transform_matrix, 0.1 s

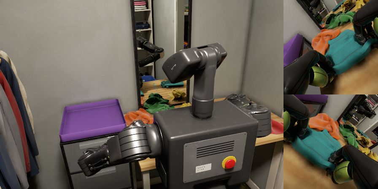R 519 -46 823, 16 7 -98, 98 7 17, 7, tips 16 39 122, 21 61 125, 4 62 125, -13 57 121, -28 60 109. L 525 94 823, 16 -8 -98, -98 13 -17, 0, tips 19 -46 121, 22 -62 126, 4 -59 125, -13 -54 122, -27 -56 109. Base. Camera -525 300 1580, 90 -18 -40, -22 -97 -6
right matrix: -0.085 0.983 0.162 0.519 0.995 0.075 0.067 -0.046 0.054 0.167 -0.984 0.823; gripper: 0.007; thumb: 0.016 0.039 0.122; index: 0.021 0.061 0.125; middle: 0.004 0.062 0.125; ring: -0.013 0.057 0.121; little: -0.028 0.060 0.109
left matrix: -0.146 -0.976 0.164 0.525 -0.988 0.135 -0.079 0.094 0.054 -0.174 -0.983 0.823; gripper: 0.000; thumb: 0.019 -0.046 0.121; index: 0.022 -0.062 0.126; middle: 0.004 -0.059 0.125; ring: -0.013 -0.054 0.122; little: -0.027 -0.056 0.109
base: 0.000 0.000 0.000

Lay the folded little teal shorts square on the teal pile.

right matrix: -0.085 0.984 0.154 0.522 0.995 0.076 0.064 -0.048 0.052 0.159 -0.986 0.838; gripper: 0.000; thumb: 0.016 0.049 0.119; index: 0.021 0.053 0.123; middle: 0.004 0.059 0.124; little: -0.028 0.059 0.109
left matrix: -0.146 -0.978 0.148 0.529 -0.988 0.137 -0.073 0.094 0.051 -0.157 -0.986 0.839; thumb: 0.019 -0.069 0.109; index: 0.020 -0.040 0.117; middle: 0.005 -0.050 0.121; little: -0.027 -0.055 0.109
